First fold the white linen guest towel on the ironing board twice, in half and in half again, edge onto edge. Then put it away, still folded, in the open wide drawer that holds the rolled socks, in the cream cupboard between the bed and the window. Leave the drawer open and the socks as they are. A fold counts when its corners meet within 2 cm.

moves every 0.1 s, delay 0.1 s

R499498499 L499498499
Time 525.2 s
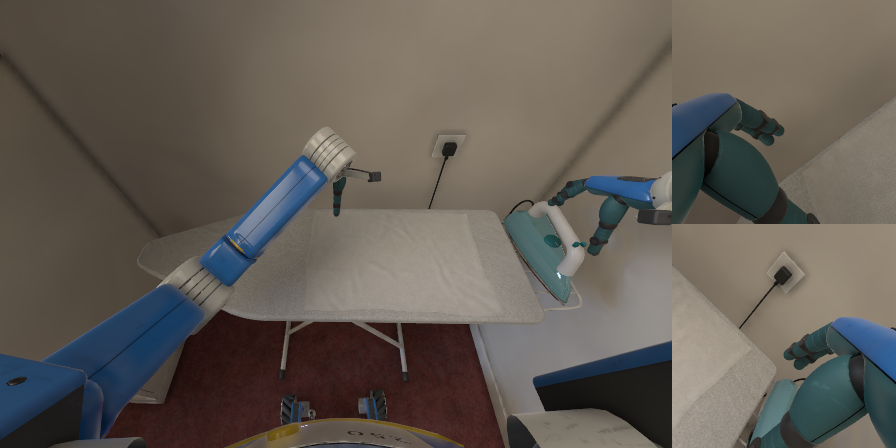C551 R613599330500600500494500600096t515488623i521606624m504606625e612494245 L499620369500600500506500400096t515512623i521394624m504394625e442604294 E497551

hold
R498499500501499500500
R496500503503498500500
R494501506505498501500
R493502509507497501500
R492504512508496501500
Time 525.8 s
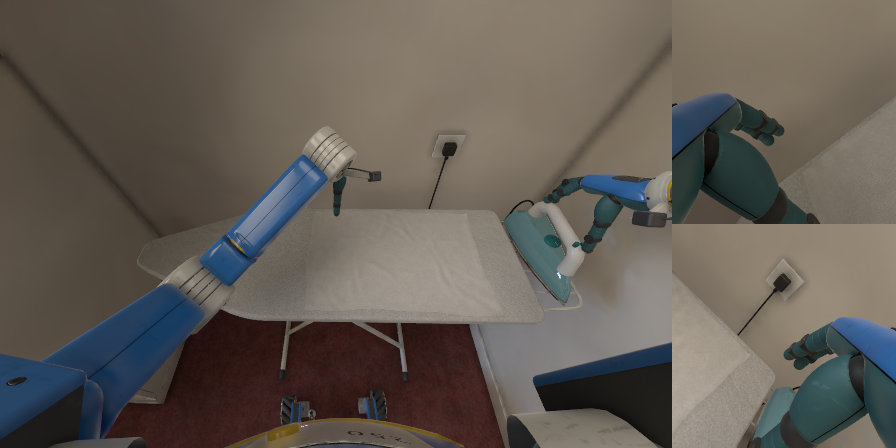C551 R612600333499600506491494599096t515488623i521606624m504606625e615497245 L499620369500600500506500400096t515512623i521394624m504394625e442604294 E497551

R490505515509496501500
R489505517511496501500 L499499499
R489506519512497500500e522530501
R489507520512497499500
R489510521512498498500e524540503
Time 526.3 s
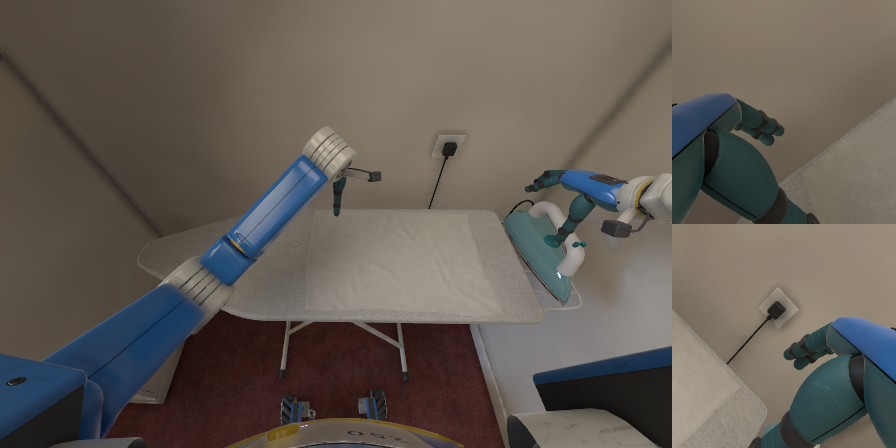C551 R607603343497597523485476596096t515488623i521606624m504606625e624509246 L499620369500600500506500400096t515512623i521394624m504394625e442604294 E497551

R488512521512499497500e523544505
R487515520510501496500e521547506
R486519518507501495500
R483522515504501493500
R480525511501501492500
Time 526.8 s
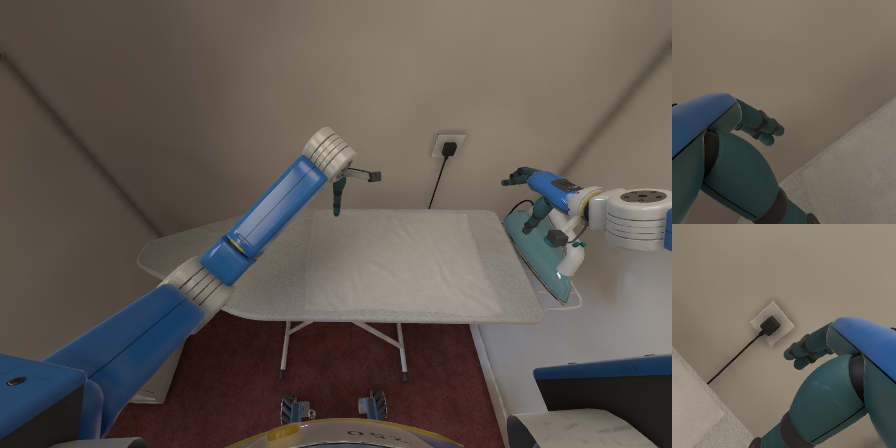C551 R601613353504593537483464592096t515488623i521606624m504606625e634533249 L499620369500600500506500400096t515512623i521394624m504394625e442604294 E497551

R474529508498500492500e507557514
R468533504494498492500e503558517
R462534499490495492500e498558517
R455533494487491493500e492557519
R448532489485487493500e487555521
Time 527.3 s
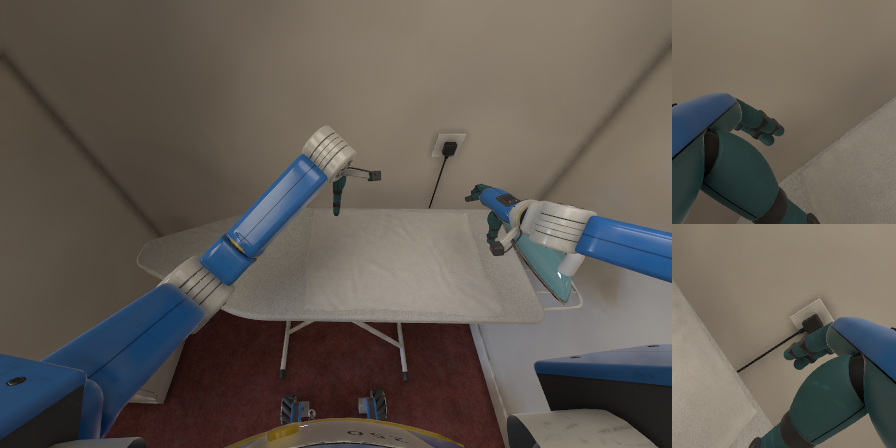C551 R587628355514595528476476594096t515488623i521606624m504606625e635556256 L499619369500600500506500400096t515512623i521394624m504394625e442604294 E497551

R442530483483482493500e483553522
R436525479483477494500e478550523
R433520475484473496500e475547522
R431513472485470498500e471544522
R431507469486467499500e469540521
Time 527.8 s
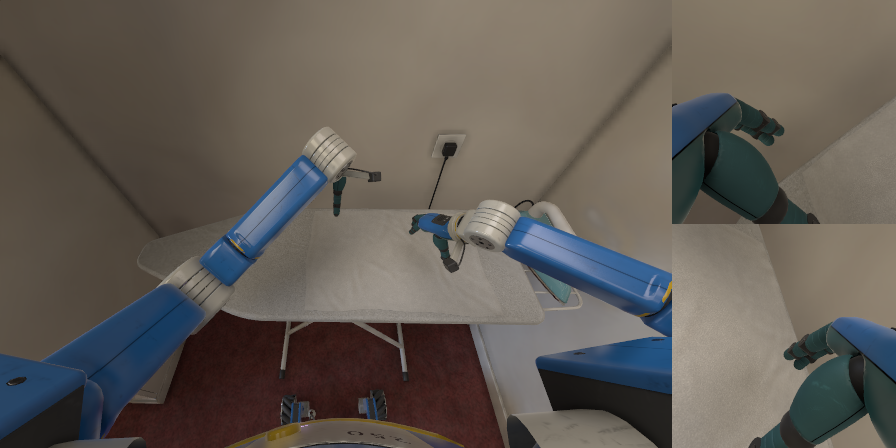C551 R556642344518598506442505581096t515488623i521606624m504606625e626582266 L499620369500600500506500400096t515512623i521394624m504394625e442604294 E497551

R434500468488466501500e468535520
R437496467490464503500e466532519
R442491467492464504500e467528518
R448488469495466505500e468523516
R454486470497468506500e469520514
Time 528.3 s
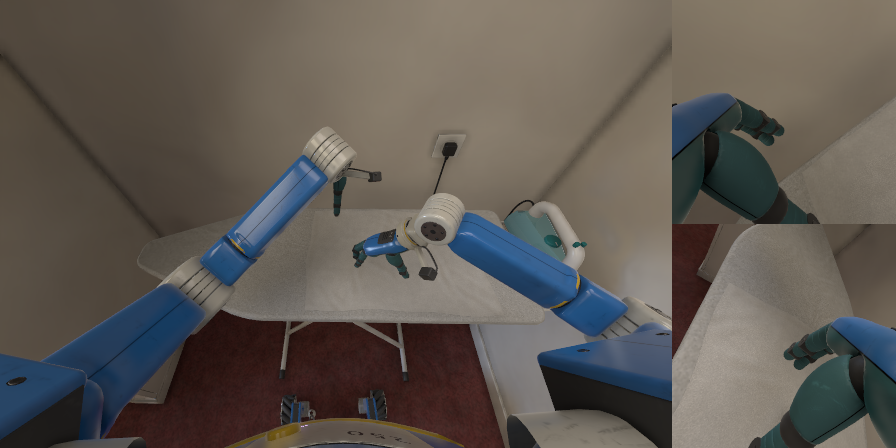C551 R525641328514599498406514531096t515488623i521606624m504606625e609600276 L500620369500600500506500400096t515512623i521394624m504394625e442604294 E497551

R459485471498470506500e471517512
R466484474498473506500e474513510
R472486478499477506500e477510508
R478488483500481505500e481508506
R483490486500486504500e485506505
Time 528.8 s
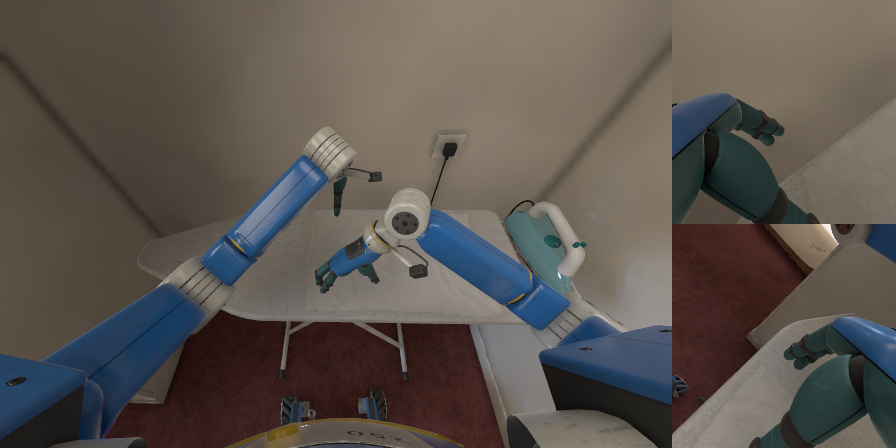C551 R506635314503600500402503480096t515488623i521606624m504606625e594609282 L500620369500600500506500400096t515512623i521394624m504394625e443604294 E497551

R489492490500490503500e490504504
R494495494500495502500
hold
hold
hold
hold
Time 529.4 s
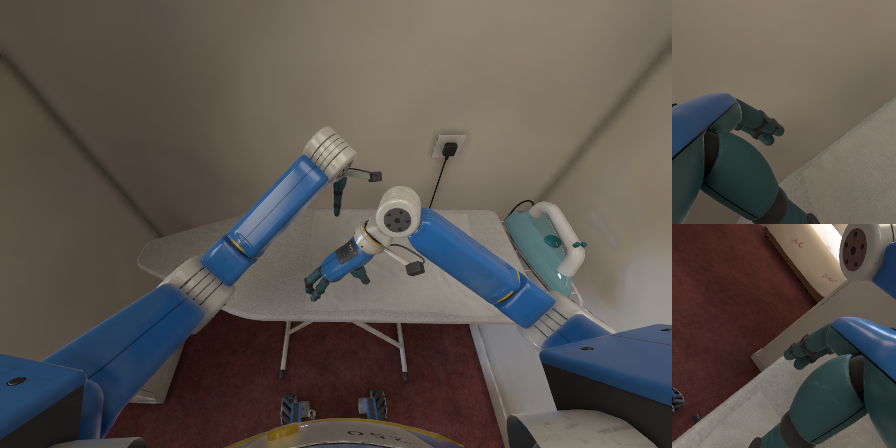C551 R503633312500600500404500471096t515488623i521606624m504606625e591610283 L500620369500600500506500400096t515512623i521394624m504394625e443604294 E497551

hold
R499498498
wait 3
B501499498
B504495487
B508488471
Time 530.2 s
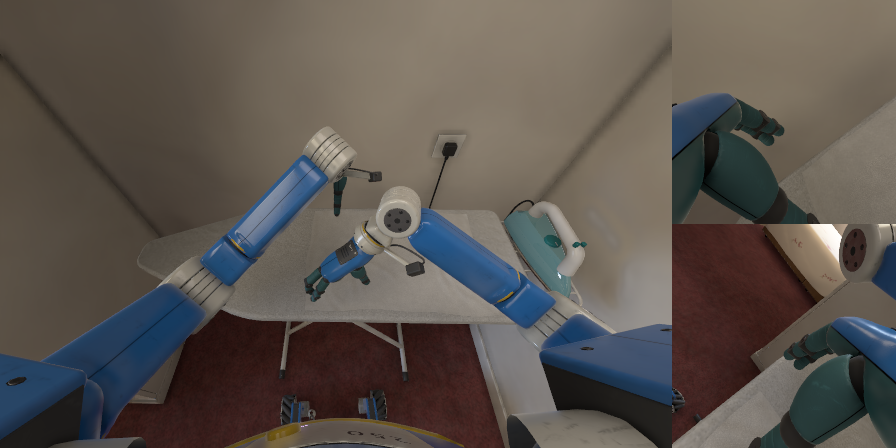C551 R503632312500600500404500471096t515488623i521606624m504606625e593610282 L500620369500600500506500400096t515512623i521394624m504394625e444604296 E497551

B513481454
B517477443
B519474436
B518474436
B516477442
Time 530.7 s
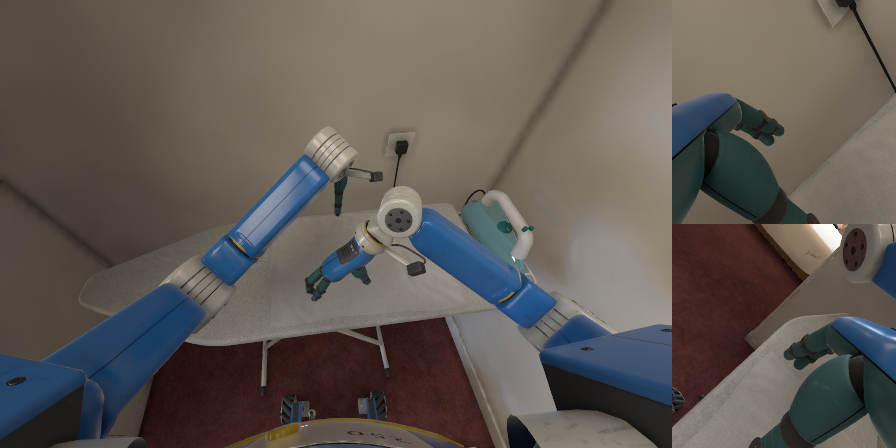C551 R504633312500600500404500471096t515488623i521606624m504606625e596610281 L501620369500600500506500400096t515512623i521394624m504394625e447604296 E497551

B512483457
B507490474
hold
hold
hold
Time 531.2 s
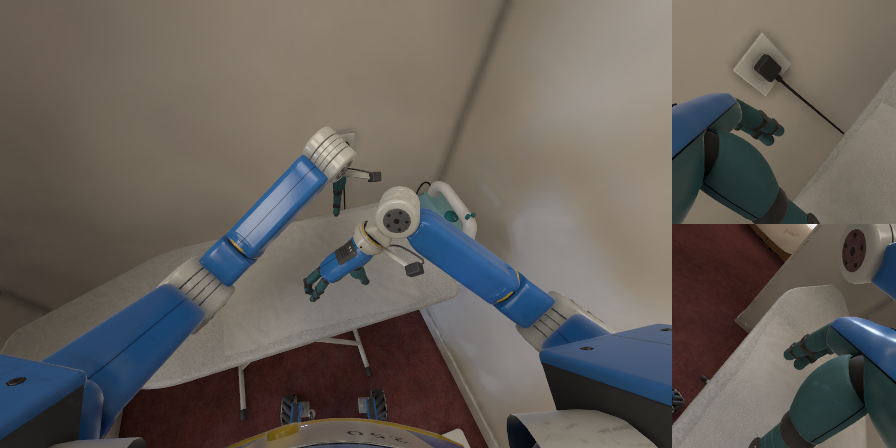C551 R501632311499600500404499471096t515488623i521606624m504606625e588610283 L498620369499600500506500400096t515512623i521394624m504394625e439604294 E497551

R497499499
hold
hold
hold
hold
